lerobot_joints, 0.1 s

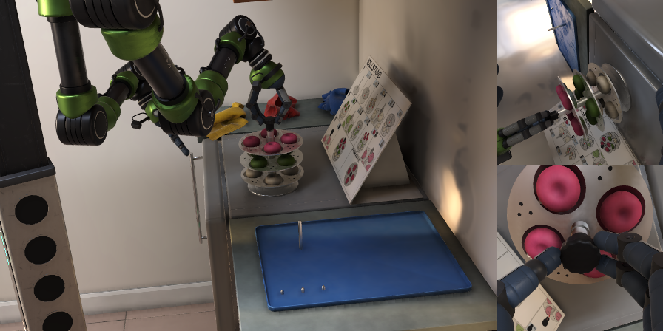R joints -44 31 79 -41 -104 -106, 537 121 1049, 0 0 -100, -73 68 0, 26, tips 0 -23 145, 12 20 147, -12 19 147. L joints 52 -9 107 34 -106 -136, 345 299 985, 18 -92 -35, 30 39 -87, 126, tips 0 75 145, 12 -74 147, -12 -74 147. Torso joints 747. Base. Camera -230 -1378 1704, 38 82 -42, 89 -45 -7
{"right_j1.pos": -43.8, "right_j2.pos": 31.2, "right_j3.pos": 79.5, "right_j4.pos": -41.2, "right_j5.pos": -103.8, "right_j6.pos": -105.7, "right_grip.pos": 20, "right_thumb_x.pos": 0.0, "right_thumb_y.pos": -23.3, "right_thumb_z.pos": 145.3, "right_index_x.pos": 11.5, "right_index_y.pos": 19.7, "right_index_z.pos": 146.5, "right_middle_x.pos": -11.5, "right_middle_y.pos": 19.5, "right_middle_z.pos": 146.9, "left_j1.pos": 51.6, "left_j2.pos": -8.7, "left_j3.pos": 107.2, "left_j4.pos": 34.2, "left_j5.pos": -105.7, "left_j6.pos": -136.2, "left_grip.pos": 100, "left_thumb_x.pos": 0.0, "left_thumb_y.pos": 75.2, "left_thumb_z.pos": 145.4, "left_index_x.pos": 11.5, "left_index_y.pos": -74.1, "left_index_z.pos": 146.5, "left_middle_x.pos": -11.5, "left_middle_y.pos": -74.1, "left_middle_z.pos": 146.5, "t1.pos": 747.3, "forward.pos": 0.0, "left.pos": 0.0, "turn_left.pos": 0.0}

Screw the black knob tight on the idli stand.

{"right_j1.pos": -43.8, "right_j2.pos": 31.3, "right_j3.pos": 79.3, "right_j4.pos": -41.2, "right_j5.pos": -103.9, "right_j6.pos": -105.7, "right_grip.pos": 25, "right_thumb_x.pos": 0.0, "right_thumb_y.pos": -26.9, "right_thumb_z.pos": 145.4, "right_index_x.pos": 11.5, "right_index_y.pos": 22.9, "right_index_z.pos": 146.4, "right_middle_x.pos": -11.5, "right_middle_y.pos": 22.7, "right_middle_z.pos": 147.0, "left_j1.pos": 51.6, "left_j2.pos": -8.7, "left_j3.pos": 107.2, "left_j4.pos": 34.2, "left_j5.pos": -105.7, "left_j6.pos": -136.2, "left_grip.pos": 100, "left_thumb_x.pos": 0.0, "left_thumb_y.pos": 75.2, "left_thumb_z.pos": 145.4, "left_index_x.pos": 11.5, "left_index_y.pos": -74.1, "left_index_z.pos": 146.5, "left_middle_x.pos": -11.5, "left_middle_y.pos": -74.1, "left_middle_z.pos": 146.5, "t1.pos": 747.2, "forward.pos": 0.0, "left.pos": 0.0, "turn_left.pos": 0.0}
